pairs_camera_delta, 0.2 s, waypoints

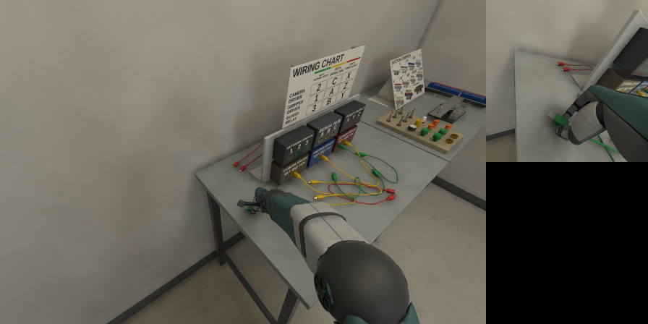R 39 175 848, -27 69 67, 18 -65 74, 4, tips 15 34 124, 16 61 125, 6 44 68. Base. Head 60 41. Camera 708, 0 -75 -66

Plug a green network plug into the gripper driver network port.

position x=+0 y=+1 z=+1 rotation rx=+1.0 ry=+0.8 rz=+7.4 grip=-4 thumb thumb_x=+1 thumb_y=+4 thumb_z=-1 index index_x=+0 index_y=-3 index_z=-1 middle middle_x=+0 middle_y=+0 middle_z=+0 | base forward=+0 left=+0 turn_left=+0.0 | head pan=-0.1 tilt=+0.1
